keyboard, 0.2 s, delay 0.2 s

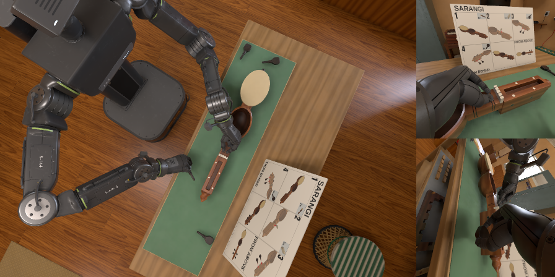R -98 1023 -16, 34 89 -29, 84 -16 51, 15, tips 13 20 104, 12 57 106, 5 38 53, -8 36 47, -18 35 43. L 55 1000 45, -28 76 -58, -90 0 43, 0, tips 13 -32 104, 14 -47 105, 5 -37 63, -8 -34 55, -18 -33 50. Base. Camera 1095, -1 100 9, 100 1 0

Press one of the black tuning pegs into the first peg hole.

R> d3 f3 w6 k1 q4 j2 x15 L> f1
